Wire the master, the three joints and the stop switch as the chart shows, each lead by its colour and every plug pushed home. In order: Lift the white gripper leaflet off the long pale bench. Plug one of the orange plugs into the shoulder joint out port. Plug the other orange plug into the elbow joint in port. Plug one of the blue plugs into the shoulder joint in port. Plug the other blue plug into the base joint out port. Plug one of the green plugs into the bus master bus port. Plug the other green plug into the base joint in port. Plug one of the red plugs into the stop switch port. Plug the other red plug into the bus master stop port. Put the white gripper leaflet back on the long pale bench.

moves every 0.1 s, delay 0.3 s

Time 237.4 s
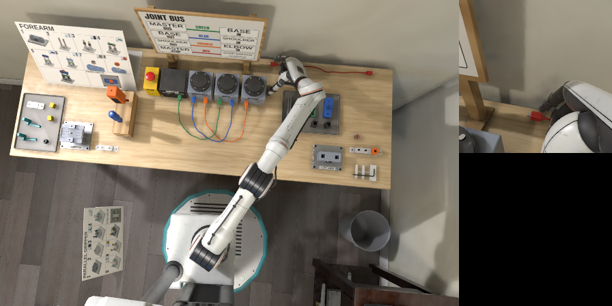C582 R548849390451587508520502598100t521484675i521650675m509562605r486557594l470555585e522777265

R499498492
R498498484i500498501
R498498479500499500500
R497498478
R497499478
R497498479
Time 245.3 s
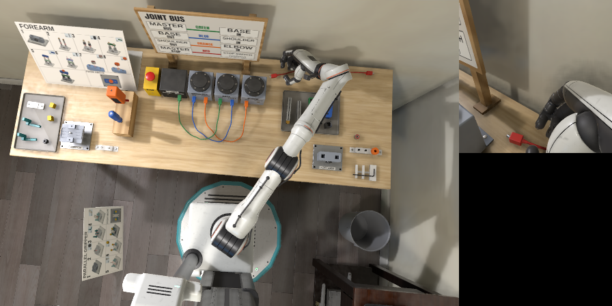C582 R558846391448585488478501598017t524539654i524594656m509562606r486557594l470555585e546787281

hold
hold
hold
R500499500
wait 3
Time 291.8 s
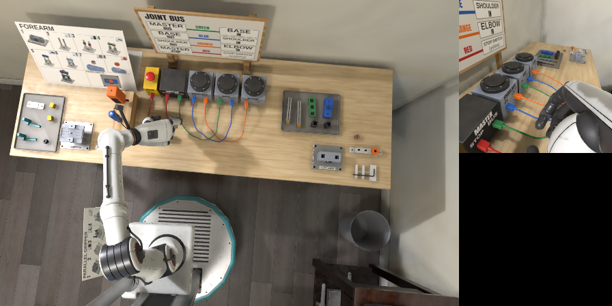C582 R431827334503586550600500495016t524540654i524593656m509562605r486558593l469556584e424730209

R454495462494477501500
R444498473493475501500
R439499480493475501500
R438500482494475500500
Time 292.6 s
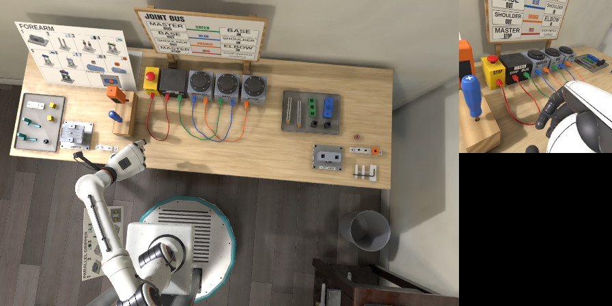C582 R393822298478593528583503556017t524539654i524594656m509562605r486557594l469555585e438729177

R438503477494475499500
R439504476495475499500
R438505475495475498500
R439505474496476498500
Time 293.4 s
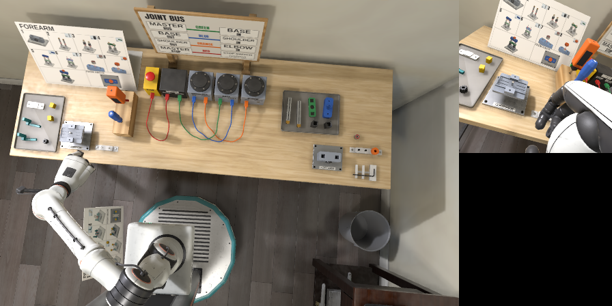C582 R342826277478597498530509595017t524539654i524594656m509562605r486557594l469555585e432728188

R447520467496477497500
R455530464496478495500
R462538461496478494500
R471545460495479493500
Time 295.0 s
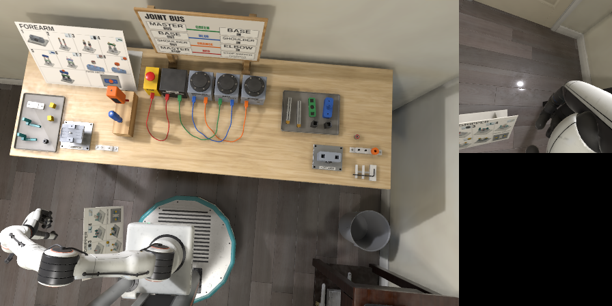C582 R287894211541589480429545555017t524539654i524594656m509562605r486557594l469555585e369753199

R492565479496486499500
R494565482497487500500
R494565483497488500500
R495566484497488501500
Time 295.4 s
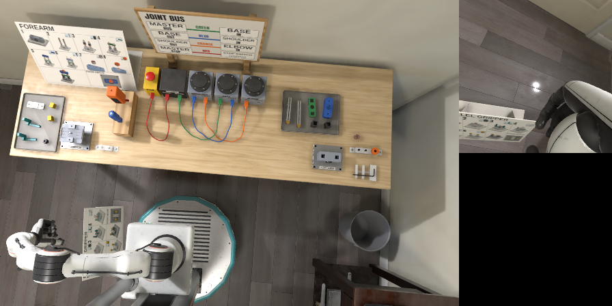C582 R283917200550585486423552537017t524539654i524594656m509562605r486557594l469555585e353772196

R495566484497488502500
R495562484497488503500
R496558486498489504500
R496550488498491505500
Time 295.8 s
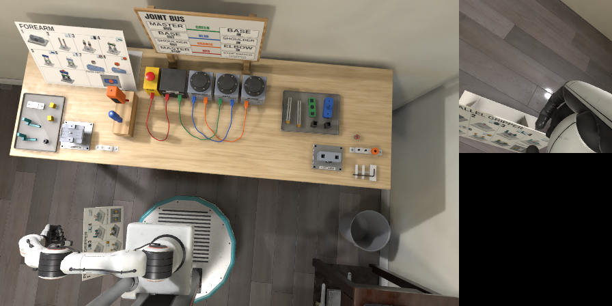C582 R281948192555583493419556517017t524539654i524594656m509562605r486557594l469555585e344796194

R498543489498493505500
R498533492499494505500
R499526494499495504500
R499515497
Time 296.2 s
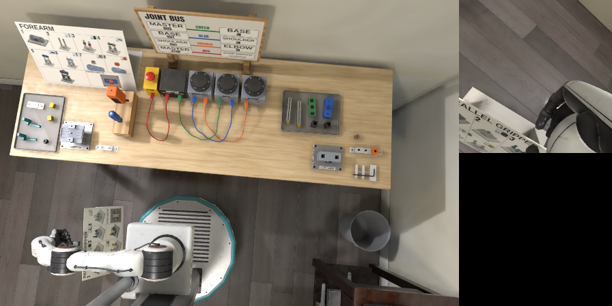C582 R279969186554584499416554503017t524539654i524594656m509562605r486557594l469555585e341819191

R500505499500500502500
hold
hold
hold
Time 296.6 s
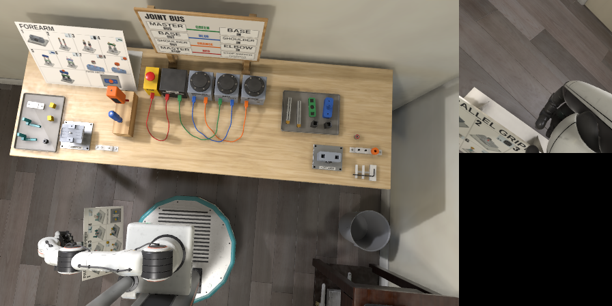C582 R278981184551586502414551496017t524539654i524594656m509562605r486557594l469555585e342830190

hold
R499499501
R499500502
R500500501
hold
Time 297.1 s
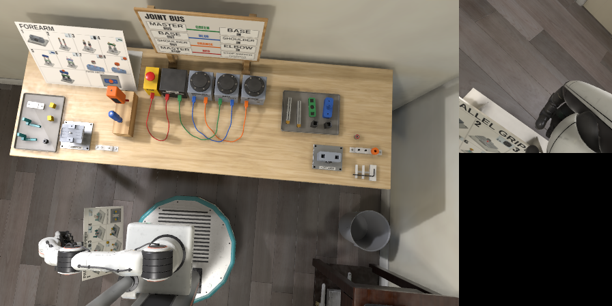C582 R278981184550586502414550496017t524539654i524594656m509562605r486557594l469555585e342829190

hold
hold
R507508498
R513518496500501501500
R516524497
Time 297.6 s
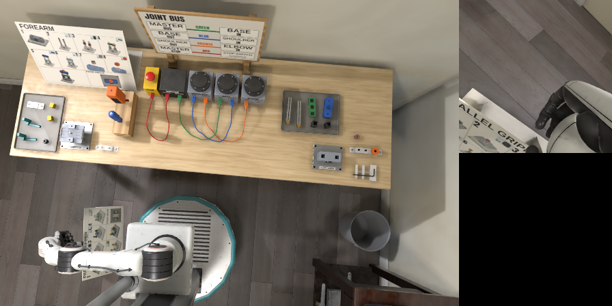C582 R278981184550586502414550496017t524539654i524594656m509562605r486557594l469555585e342830190

R513522499
R511517499
R510513499
R505507500
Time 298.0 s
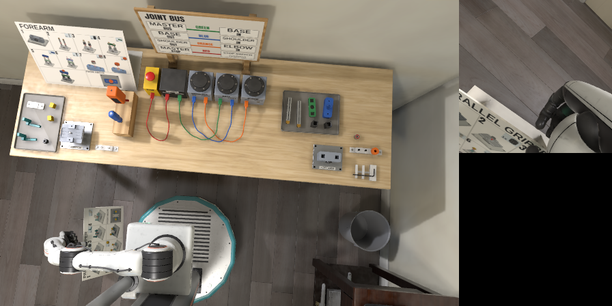C582 R282988183550587502414550497017t524539654i524594656m509562605r486557594l469555585e342834189

hold
hold
Rt500506500i500497500
Rt500508500i500495500
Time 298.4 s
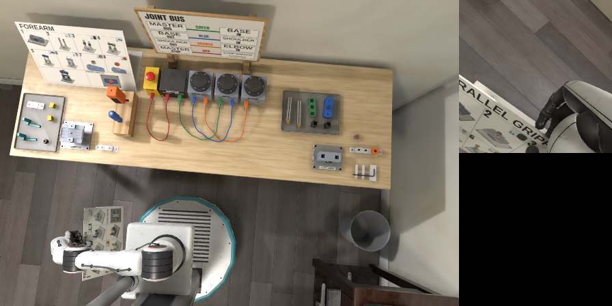C582 R286994183550587502413550497017t524539654i524594656m509562605r486557594l469555585e343837189

hold
Rt500502500i501495500
Ri501495500
Rt500501500i501495500
Rt500502500i500495500
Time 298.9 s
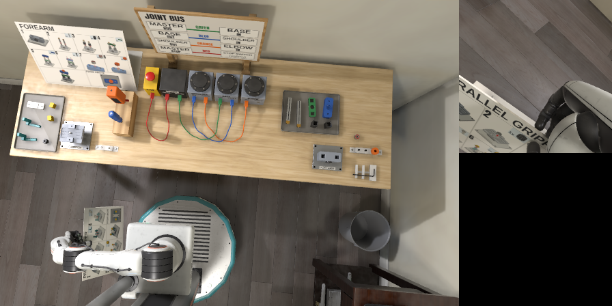C582 R286994183550587502413550497008t524546654i525590657m509562605r486557594l469555585e343837189

Rt500503500i500495500
Rt500504500i500495500
Ri501495500
Rt500504500i501495500
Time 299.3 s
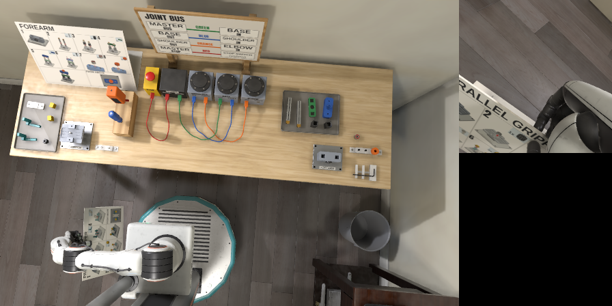C582 R286994183550587502413550497004t524547654i526584657m509562605r486557594l469555585e343837189

Rt500504500i501494500
Rt500504500
Rt500504500i500500499
Rt501503498i501495497l501500499
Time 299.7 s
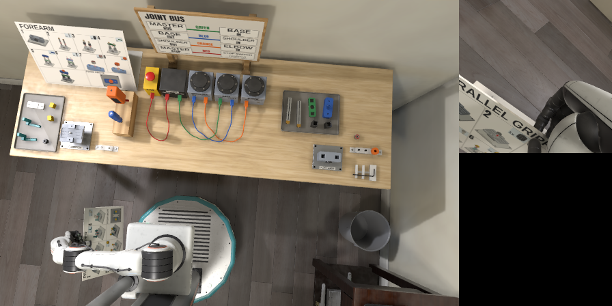C582 R286994183550587502413550497000t524551655i526579657m509562605r486557594l469555585e343837189

Rt501511494i502487492m500500497r500501496l501501497
Rt503518489i504479487m500500495r500500496l501501496
Rt503521488i505479486r500500496l501501496
Rt503522488i505478486m500500495r500500496l501501496
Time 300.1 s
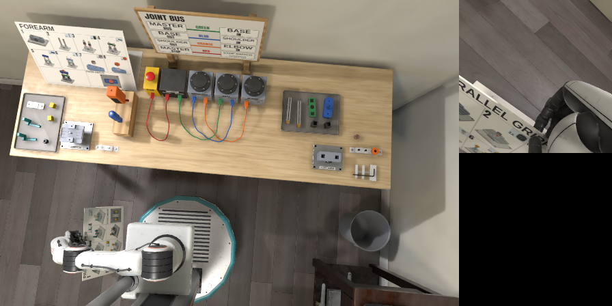C582 R286994183550587502413550497000t524555654i527575657m509562605r486557594l470555584e343837189

Rm500500496r500500496
Rm500500496r500501496l500501497
Rt503522487m500500496r500501496l500501497
hold
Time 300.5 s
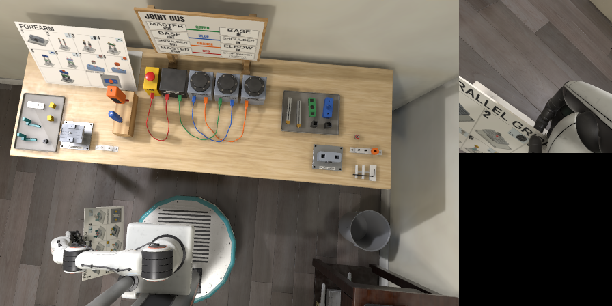C582 R286994183550587502413550497000t524555654i527574657m509562599r486557588l470557579e343837189

Rm500500496r499501496l500501497
Rm500500496l500501497
hold
R501498500m500501497r500502498l500501498
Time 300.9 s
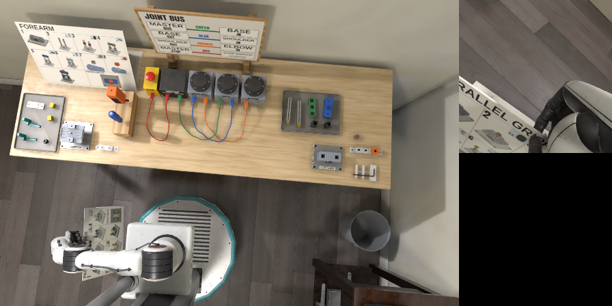C582 R286994183550587502413550497000t524555654i527574657m509563594r486558583l470558576e343837189

hold
hold
hold
R500486500500500499500
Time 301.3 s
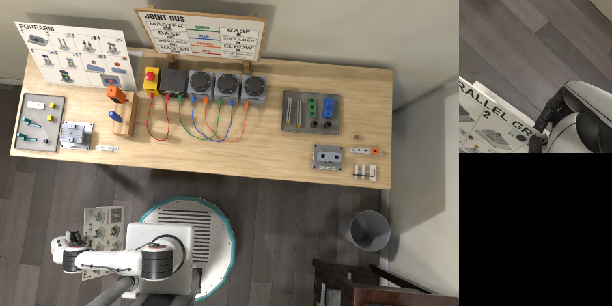C582 R286994183550587502413550497000t524555654i527574657m510563589r486560580l469560572e343837189

R500471501500500497500
R497455502500500497500
R498445502500500496500
R498436502500500496500
R498433502500500496500
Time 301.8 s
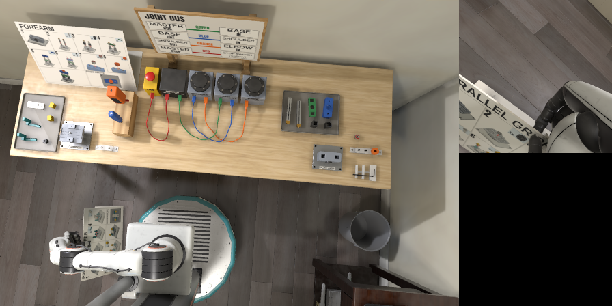C582 R286988183551586502414551497000t525555654i527574657m510564589r486560580l469560572e342831189

R498431502500500496500
R499431502
R499432503
R499431503
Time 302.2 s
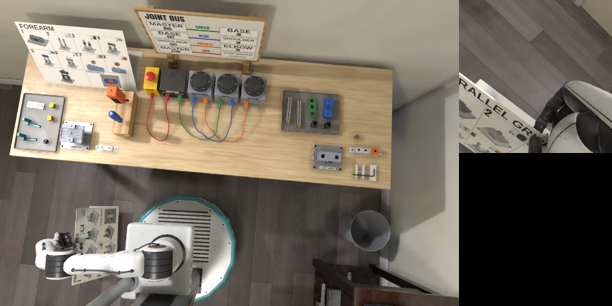C582 R285963184553585502415553497000t525555654i527574657m510564589r486560580l469560572e341807190

R499431503
R500431502500500498500
R500431503
R501430503500499499500
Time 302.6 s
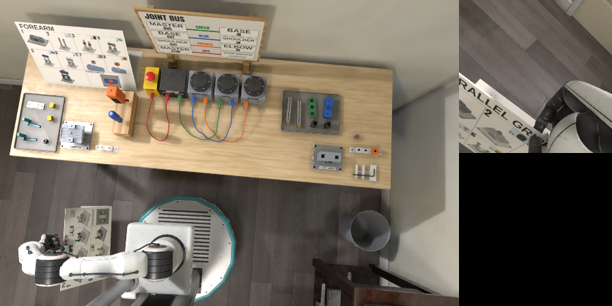C582 R284934185553585502415553497000t525555654i527574657m510564589r486560580l469560572e347784190

R501431503
R501431503501498498500
R502431503
R503431502
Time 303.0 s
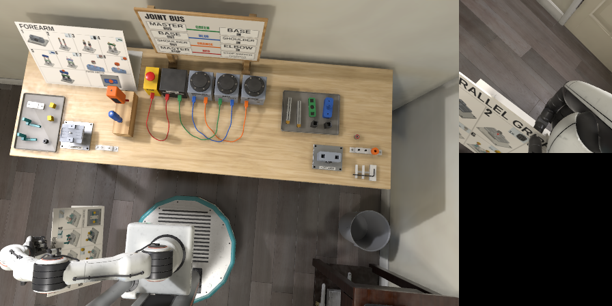C582 R284905186552585502415552497000t525555654i527574657m510564589r486560580l469560572e358765191

R503431503501499497500
R503431503501498497500
R503431503501498497500
R503431504501499497500
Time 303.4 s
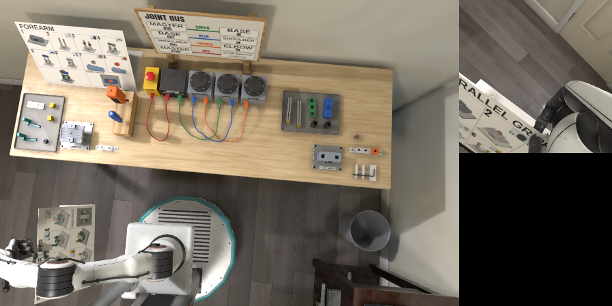C582 R285876187552585504415552496000t525555654i527574657m510564589r486560580l469560572e370751190

R504431504501500497500
R504431504500501497500
R504431503500502498500
R505432504500502498500
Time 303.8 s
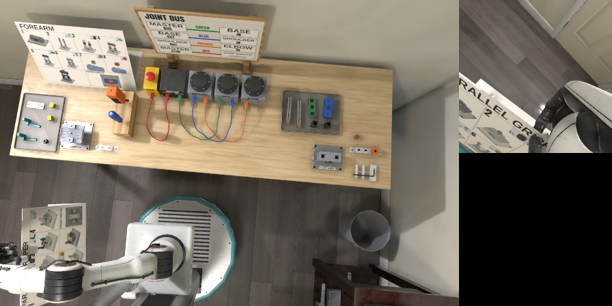C582 R286847188553585506415553495000t525555654i527574657m510564589r486560580l469560572e379744190

R507432507499503499500
R509434512499504499500
R514435521499506499500
R518441530499508499500
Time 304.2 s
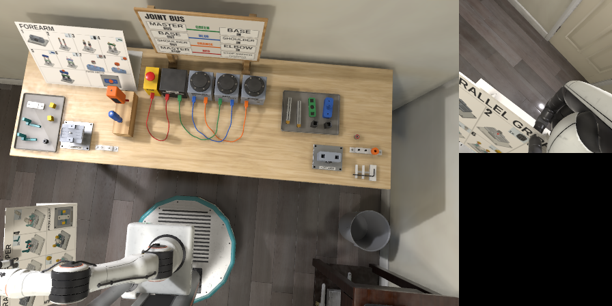C582 R287817189553584505416553497000t525555654i527574657m510564589r486560580l469560572e385740191

R522448539499509499500
R526456546499511499500
R529465552499512498500
R531471556500513497500
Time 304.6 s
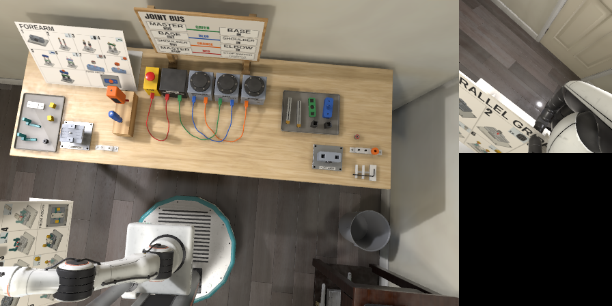C582 R292791198552585499415552504000t525555654i527574657m510564589r486560580l469560572e390738193

R532475557500514497500
R533477557500514498500
R534478557501514498500
R536479556501514498500
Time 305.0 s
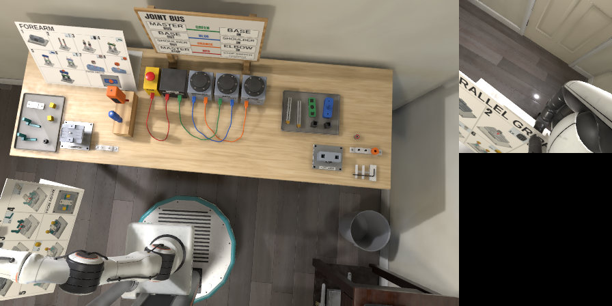C582 R302776216551585490416552516000t525555654i527574657m510564589r486560580l469560572e395736199

R541480553500514499500
R546483549500514499500
R552487543500514498500
R557491538500513498500
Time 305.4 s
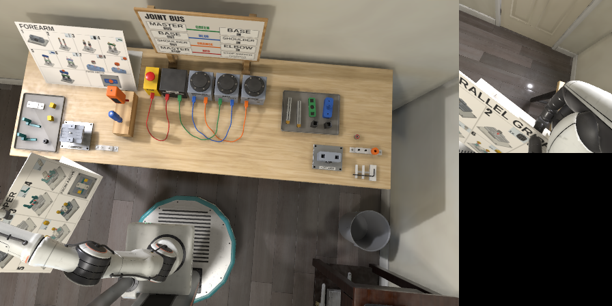C582 R318766243548585478423553536000t525555654i527574657m510564589r486560580l469560572e399735206

R562495531500512498500
R565499525499512497500
R567501519499513497500
R567503516500513497500
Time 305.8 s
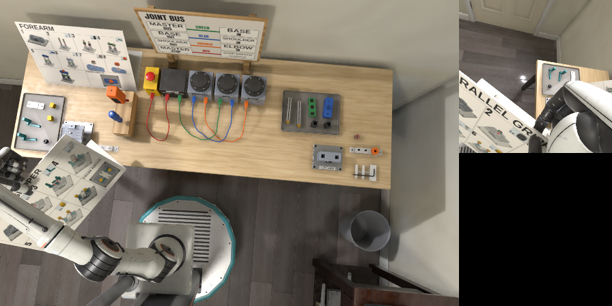C582 R339760261542585467432553551000t525555654i527574657m510564589r486560580l469560572e409733208

R568503514500513498500
R568504514500514499500
R568503515501515499500
R568503514501515498500
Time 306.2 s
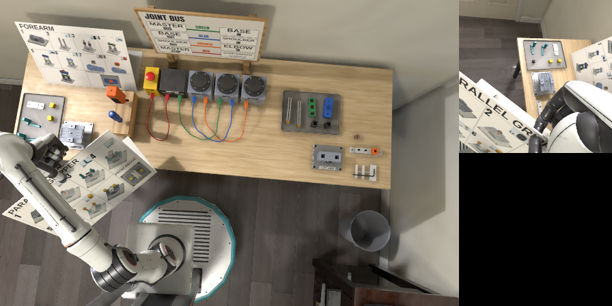C582 R366761270536584458444555562000t525555654i527574657m510564589r486560580l469560572e421729202

R569503514501516498500
R568504514501517498500
R569504514502517498500
R568504513502516499500
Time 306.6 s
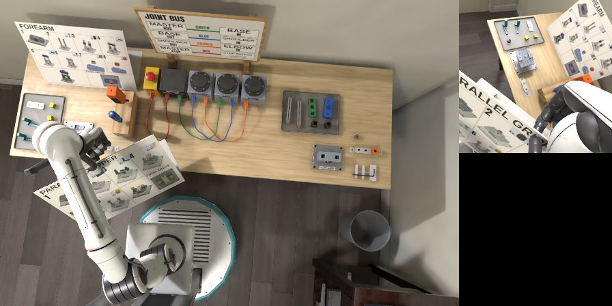C582 R395763277524584451460554574000t525555654i527574657m510564589r486560580l469560572e428728194

R569503513502516499500
R568504513502516498500
R567509513501514498500
R563514512501513498500
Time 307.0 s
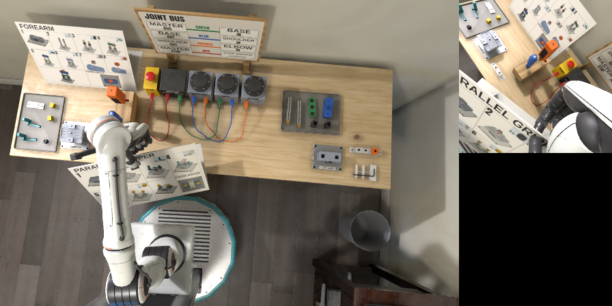C582 R423765283511585449480553583000t525555654i527574657m510564589r486560580l469560572e430728192

R555522510501511498500
R546526507500509498500
R535527505500507498500
R527524504501506498500
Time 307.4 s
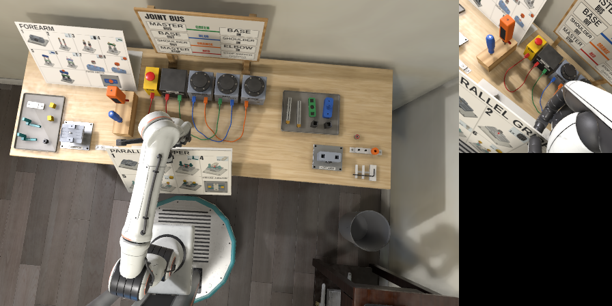C582 R451770289499586449499551586000t525555654i527574657m510564589r486560580l469560572e432728197

R520518503501505498500
R515512502501503499500
R508506500
hold
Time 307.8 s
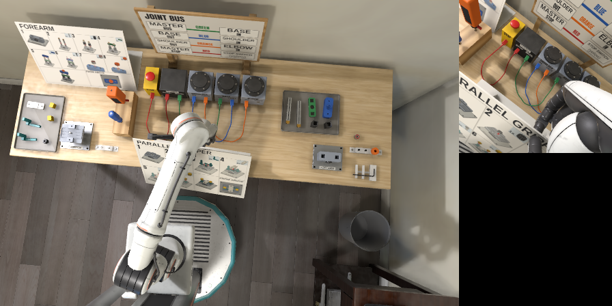C582 R467781292494586450509551586000t525555654i527574657m510564589r486560580l469560572e435729201

hold
R500499500500500499500
R500499500
hold
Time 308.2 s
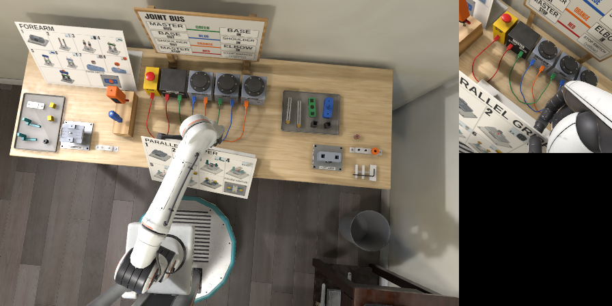C582 R471785292493587450512550586000t525555654i527574657m510564589r486560580l469560572e435729201

hold
R500499499e500496501
Re500493500
Rt502522486i504479486r499501499e500491500
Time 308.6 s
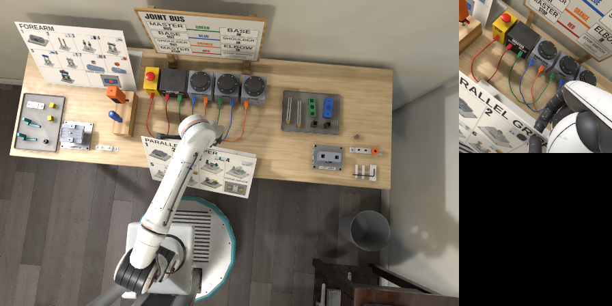C582 R471785293493587451513550586000t525555654i527574657m510564589r486560580l469560572e435729201

R500500499e500489500
Re500486500
Re500484499
Re500482499
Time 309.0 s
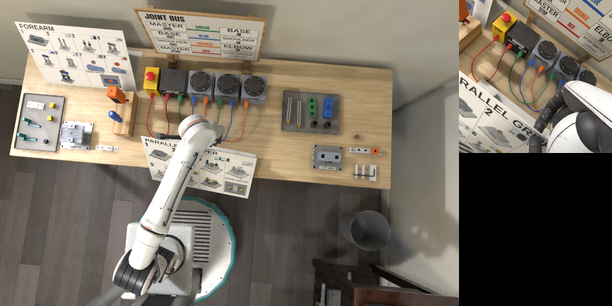C582 R471785292493587450512550586000t525555654i527574657m510564589r486560579l469560572e435727201

Re500481499
Re500480500
Re500479500
Re500479500
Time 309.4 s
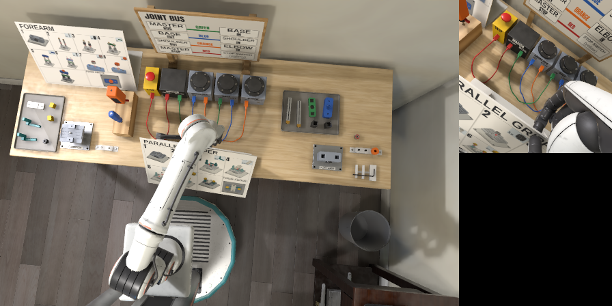C582 R471785292493586450512550586000t525556654i528574657m510564589r485561579l469560572e435720200

Re500480500
R500499499500500500500e500480501
Re501480501
Re501480501
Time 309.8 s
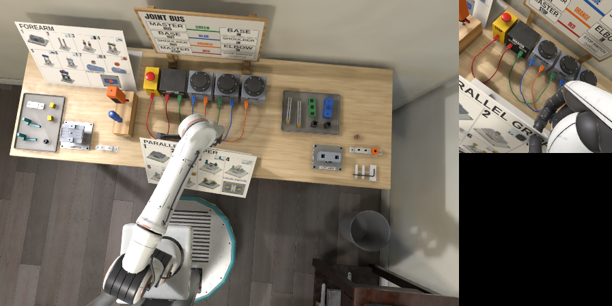C582 R471785292493586450512550585000t525556654i528574657m510564589r485561579l469560572e435711200

R500498500e501480501
Re501480502
Re501480502
Re501483502
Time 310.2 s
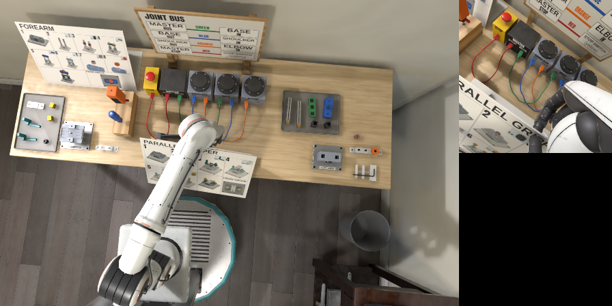C582 R471785292493586450512551585000t525556654i528574657m510564589r485561579l469560572e435702201

R500498499e501486501
Re501489501
Re500491501
hold
